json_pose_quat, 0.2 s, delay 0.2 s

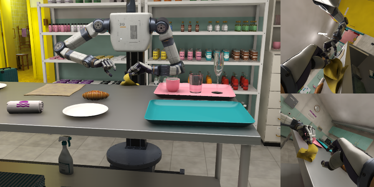R 374 -61 986, 39 63 -67, 35 57 74, 25, tips 15 19 124, 15 75 126, 7 43 74, -10 41 66, -22 39 59. L 347 51 968, 41 -77 -50, 21 61 -77, 0, tips 16 -50 123, 15 -63 124, 7 -45 62, -10 -43 56, -22 -41 51. Base. Camera 2134 417 1288, -96 -16 -24, -17 99 -1
{"right": {"position": [0.374, -0.061, 0.986], "rotation": [0.112, 0.251, 0.878, 0.392], "gripper": 0.025, "thumb": [0.015, 0.019, 0.124], "index": [0.015, 0.075, 0.126], "middle": [0.007, 0.043, 0.074], "ring": [-0.010, 0.041, 0.066], "little": [-0.022, 0.039, 0.059]}, "left": {"position": [0.347, 0.051, 0.968], "rotation": [0.236, 0.002, 0.865, -0.444], "gripper": 0.000, "thumb": [0.016, -0.050, 0.123], "index": [0.015, -0.063, 0.124], "middle": [0.007, -0.045, 0.062], "ring": [-0.010, -0.043, 0.056], "little": [-0.022, -0.041, 0.051]}, "base": [0.000, 0.000, 0.000]}

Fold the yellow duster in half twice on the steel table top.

{"right": {"middle": [0.007, 0.043, 0.073]}, "left": {"position": [0.364, 0.051, 1.003], "rotation": [0.222, -0.023, 0.873, -0.435], "thumb": [0.020, -0.080, 0.105], "index": [0.021, -0.034, 0.111], "middle": [0.007, -0.045, 0.063], "ring": [-0.011, -0.042, 0.056], "little": [-0.021, -0.041, 0.052]}}
